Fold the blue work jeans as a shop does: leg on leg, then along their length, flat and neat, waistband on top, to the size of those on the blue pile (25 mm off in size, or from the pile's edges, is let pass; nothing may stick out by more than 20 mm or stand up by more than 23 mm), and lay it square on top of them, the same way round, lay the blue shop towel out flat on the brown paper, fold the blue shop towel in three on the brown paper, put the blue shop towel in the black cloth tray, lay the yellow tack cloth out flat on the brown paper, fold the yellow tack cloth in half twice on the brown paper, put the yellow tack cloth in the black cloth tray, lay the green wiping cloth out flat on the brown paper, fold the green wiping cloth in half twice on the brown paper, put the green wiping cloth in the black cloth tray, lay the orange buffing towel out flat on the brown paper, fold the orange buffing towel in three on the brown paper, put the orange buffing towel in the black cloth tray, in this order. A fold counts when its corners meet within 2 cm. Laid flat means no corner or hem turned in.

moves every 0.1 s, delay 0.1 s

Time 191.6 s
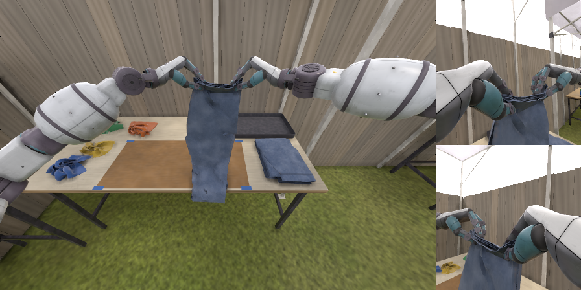C542 R517555405423560522472437573001t515544654i526564655m506567656e648534294 L481555405577560522471563428001t521456654i531435656m506436655e356580298 E500542

R501525523499501499500 L499523524
R502525525499500500500 L499525525499499500500
R502525525499500500500 L499526524
R502525525499501500500 L499525524499500500500
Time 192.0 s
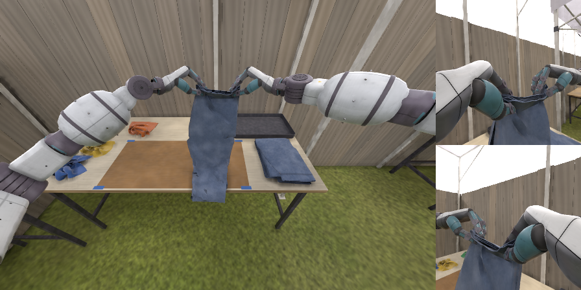C542 R517566415423560521472438574001t515544654i526564655m506567656e643542301 L481566416577560521472562426001t521456654i531435656m506436655e362586303 E500542

R501523524499501500500 L498523524
R502524524 L498524523e515511508
R502525524499500500500 L498525523499499500500
R502525524 L498524524
